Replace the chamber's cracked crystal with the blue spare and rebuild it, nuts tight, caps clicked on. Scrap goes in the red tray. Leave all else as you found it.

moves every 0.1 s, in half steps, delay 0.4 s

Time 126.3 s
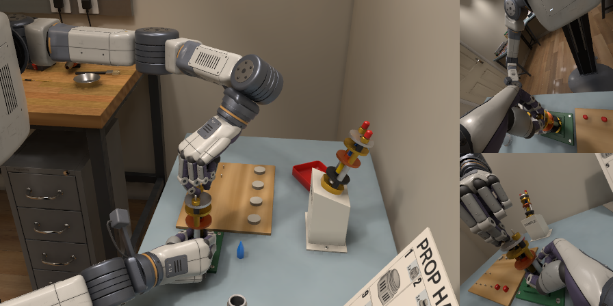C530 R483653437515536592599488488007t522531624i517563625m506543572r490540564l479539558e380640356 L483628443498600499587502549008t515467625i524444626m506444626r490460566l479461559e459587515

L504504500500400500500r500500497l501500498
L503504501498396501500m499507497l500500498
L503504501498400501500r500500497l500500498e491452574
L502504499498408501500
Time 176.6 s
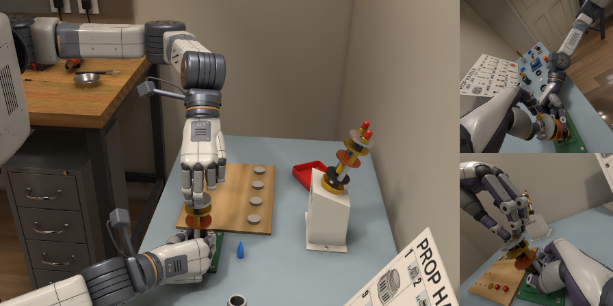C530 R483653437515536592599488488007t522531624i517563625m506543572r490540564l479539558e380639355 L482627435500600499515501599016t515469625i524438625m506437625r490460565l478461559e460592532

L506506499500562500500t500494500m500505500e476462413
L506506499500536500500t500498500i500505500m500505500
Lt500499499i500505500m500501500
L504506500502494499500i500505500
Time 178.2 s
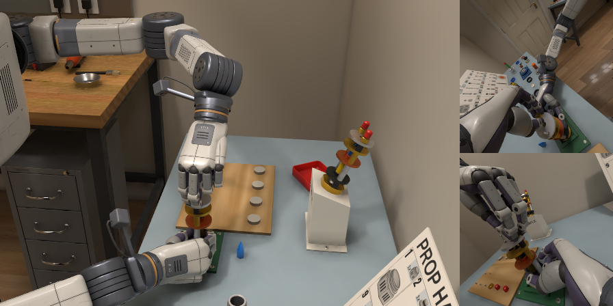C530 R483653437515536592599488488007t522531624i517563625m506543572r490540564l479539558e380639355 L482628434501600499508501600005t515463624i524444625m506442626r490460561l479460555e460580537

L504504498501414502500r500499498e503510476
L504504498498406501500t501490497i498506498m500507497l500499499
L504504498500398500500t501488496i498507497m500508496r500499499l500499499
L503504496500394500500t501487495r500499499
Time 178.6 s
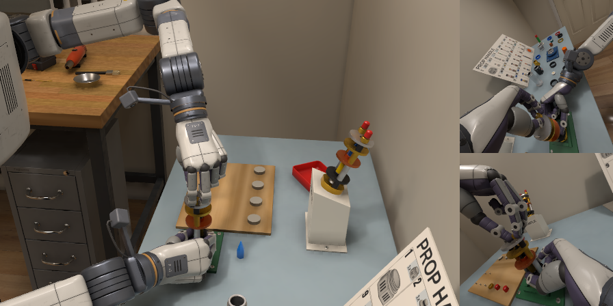C530 R483653437515536592599488488007t522531624i517563625m506543572r490540564l479539558e380639355 L482628434502600499454502589005t515463624i524443625m506442626r490459558l479460553e458567537

L505504497500396500500t501489496
L505502497500396500500t501487496e490524406
L504502498501400502500e492556410
L504504498501410502500t501490497i498505498m500505498
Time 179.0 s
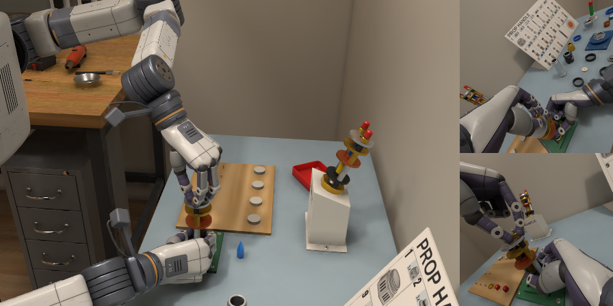C530 R483653437515536592599488488007t522531624i517563625m506543572r490540564l479539558e380639355 L482628434502600500409502542005t515463625i524443625m506442626r490458556l478458551e458567526

L504504500501426502500t501489496m499506497
L504504498502446499500t501490497m499506498
L502504499502462499500t501490497
Li499506498m500505498
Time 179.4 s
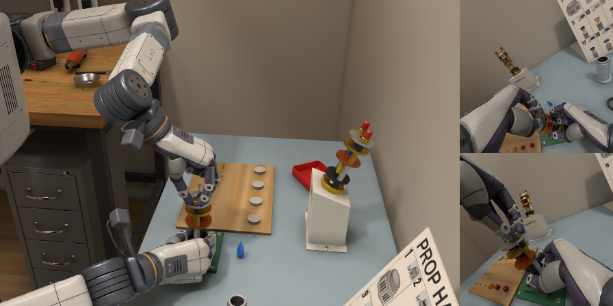C530 R483653437515536592599488488007t522531624i517563625m506543572r490540564l479539558e380639355 L482628434502600500404502474005t515463625i524444625m507443625r490457556l478458551e456574508

L503504501501494502500
Lt500489496i499507497m500506497
Lt500487496i498508498m500507497
Lt500489497i499507498m500506498
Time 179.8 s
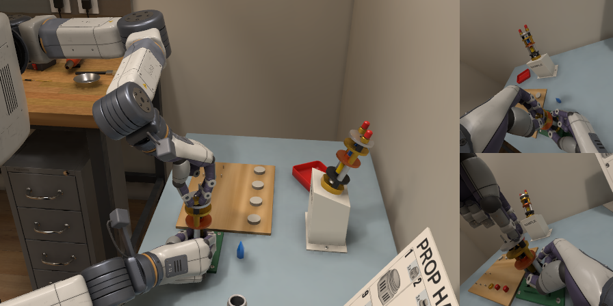C530 R483653437515536592599488488007t522531624i517563625m506543572r490540564l479539558e380639355 L482628433502600501419503442005t516463625i523443625m506443626r490457556l478458551e454576500

L504502500500504500500t500495499i499503499m500502499
L504502500498506501500t500501500i500499500m500499500
L504502500498518501500t500503500i500497500m500497500
L504500500501534502500t500505500i500495500m500495500
L504498500500556500500
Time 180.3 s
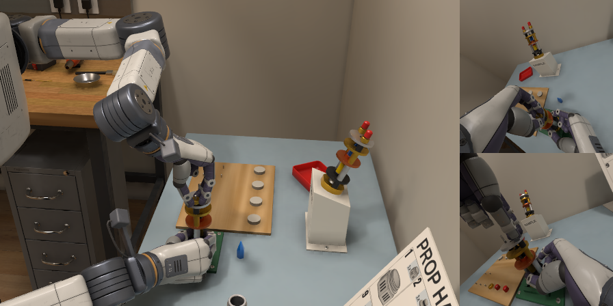C530 R483653437515536592599488488007t522531624i517563625m506543572r490540564l479539558e380639355 L482628434502600502419502442005t516464625i524443625m506443626r490457556l478458551e453576500

L504498500500576500500e518480571
L505500502500594500500r500503503l500501501
L505500502501604502500r500502506l501502505
L505502502499612503500r500501505l500502504e516510606
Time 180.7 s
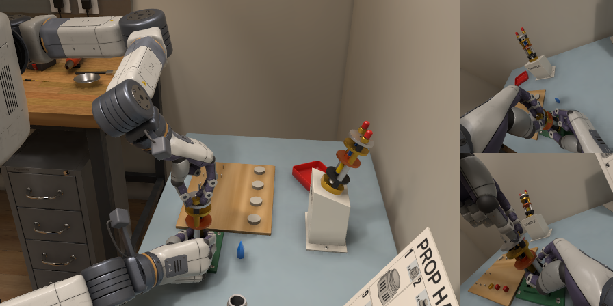C530 R483653437515536592599488488007t522531624i517563625m506543572r490540564l479539558e380639355 L482628434502600501408502460014t516468625i524439625m506438626r490457556l478458551e455575506

L505502502498614501500r500500503l501502506
L505502502498608501500r500500502
L504504500498604501500r500500502l501501504e502518562
L506504499498598501500r500500502
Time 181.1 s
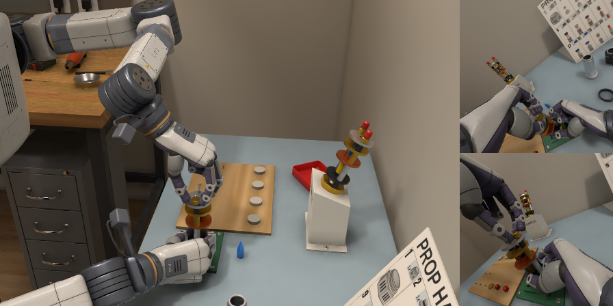C530 R483653437515536592599488488007t522531624i517563625m506543572r490540564l479539558e380639355 L482627434502600501404501528016t516469625i524438625m506437626r490460561l478460554e459574524

L508502498498594501500t499500500r500500502
L506502499499590503500r500500502
L509504500500592500500r500500502
L506504499500594500500
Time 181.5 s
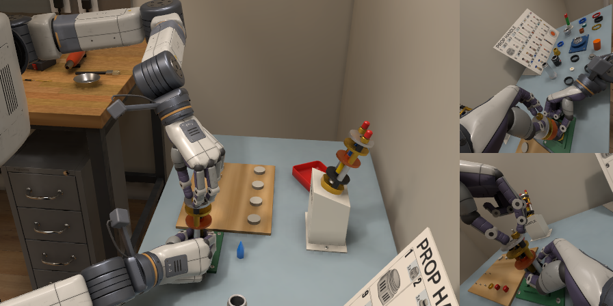C530 R483653437515536592599488488007t522531624i517563625m506543572r490540564l479539558e380639355 L482627434502600499446502584016t516469625i524438625m506437626r490459563l479461559e460578538

L506504499500600500500
L505502497500606500500e499512413
L505504497500606500500
L504504495500598500500t500497500i500501500m500502500e487476386
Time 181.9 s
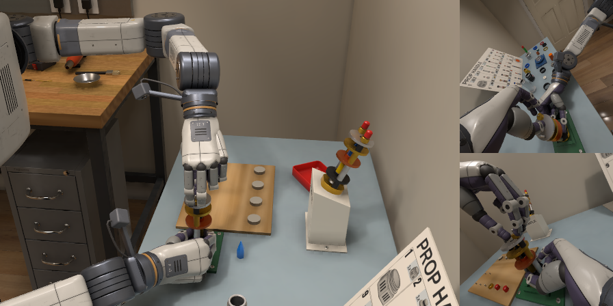C530 R483653437515536592599488488007t522531624i517563625m506543572r490540564l479539558e380639355 L483627434501600499506501600016t515469625i524438625m506437626r490460565l479461559e460588535

L505506497500582500500t500493500i500505500m500506500
L506506499500562500500t500493499
L504508500500540500500t500493499i500506500m500506499
Lt500498499i500506500m500501499
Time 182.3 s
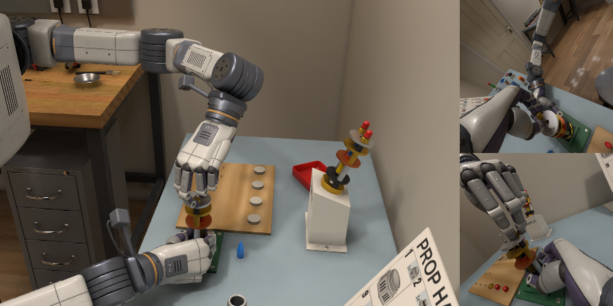C530 R483653437515536592599488488007t522531624i517563625m506543572r490540564l479539558e380639355 L482628434499600498569502572016t515469625i524438625m506438626r490460566l479461559e459589516

L506504499502496499500t500494498i499502499m500502499
L504504500502478499500t501489496i498503498m500504498r500500498l500499498e509498536
L504506500500458500500t501486496i498504498m500506498r500500497l501500497
L504504500500442500500t501489497m500505498
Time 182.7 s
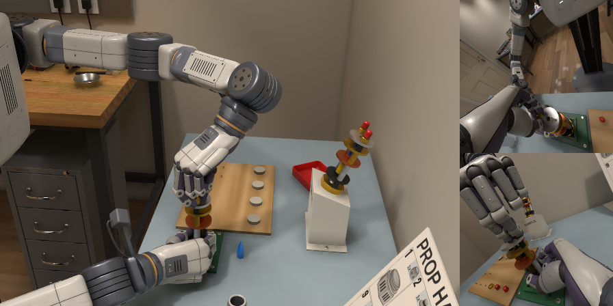C530 R483653437515536592599488488007t522531624i517563625m506543572r490540564l479539558e380639355 L483628434499600498588502548007t515465625i525443626m506443626r490460566l479461559e455586504

L504504500500424500500t501490497r500500497l501500497e519502600
L504504500500408500500i499505498r500500497
L503504501498398501500l500500498
L502504499498398501500r500500497l500500498e501456585
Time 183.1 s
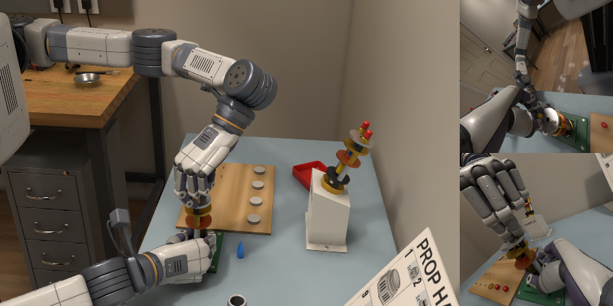C530 R483653437515536592599488488007t522531624i517563625m506543572r490540564l479539558e380639355 L483628434500600499573501568005t515463624i524442626m506443626r490460563l479461557e458587514

L504504498498404501500t502488496i499506498m499506497l500500498e494426559
L504504498498414501500t502487496i499507498m499507497r499499497l500499498
L504504498498420501500l500499498e485414510
L503504496498422501500t501491497i499505498m500504498
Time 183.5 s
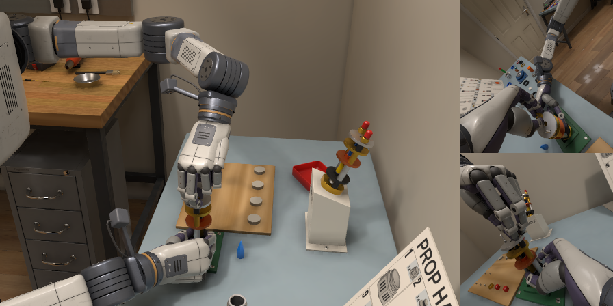C530 R483653437515536592599488488007t522531624i517563625m506543572r490540564l479539558e380639355 L482628434501600499516501599005t515463624i524442625m506443625r491460560l479461554e460583534

L503504496499422503500r500499499l500499499e489452483
L503504496499418503500e502502481
L505504497499410503500t502490497m500505498r500499499l500499499e506518463
L505504497500402500500t502489497m500506498r500499499l500499499
